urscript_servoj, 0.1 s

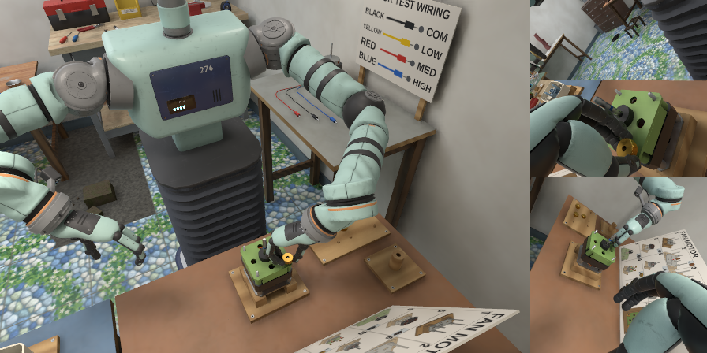R joints 42 86 -27 121 122 -70 3, 422 -253 212, 0 0 -100, 51 86 0, 65, tips 12 1 104, 20 78 105, 5 79 105. L joints 75 32 -56 70 135 -97 -42, 509 30 124, 0 0 -100, 47 88 0, 14, tips 13 -25 104, 20 -52 106, 5 -51 105. Torso joints 244. Base. Camera 833 -146 664, -69 30 -66, 43 90 -5
servoj([0.7294, 1.5021, -0.4640, 2.1185, 2.1251, -1.2249, 0.0498]) # right
rq_move(50) # right
set_thumb([0.012, 0.001, 0.104]) # right
set_index([0.020, 0.078, 0.105]) # right
set_middle([0.005, 0.079, 0.105]) # right
servoj([1.3091, 0.5589, -0.9814, 1.2200, 2.3634, -1.7010, -0.7275]) # left
rq_move(212) # left
set_thumb([0.013, -0.025, 0.104]) # left
set_index([0.020, -0.052, 0.106]) # left
set_middle([0.005, -0.051, 0.105]) # left
set_torso([0.244])
set_base([0.000, 0.000, 0.0000])

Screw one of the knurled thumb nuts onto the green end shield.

servoj([0.7297, 1.5014, -0.4642, 2.1176, 2.1257, -1.2250, 0.0494]) # right
set_index([0.020, 0.079, 0.105]) # right
set_middle([0.005, 0.078, 0.105]) # right
servoj([1.4053, 0.4124, -1.0156, 0.9439, 2.5891, -2.0822, -0.9850]) # left
rq_move(255) # left
set_thumb([0.013, -0.036, 0.101]) # left
set_index([0.019, -0.046, 0.104]) # left
set_middle([0.005, -0.046, 0.103]) # left
set_base([0.000, 0.000, -0.0003])
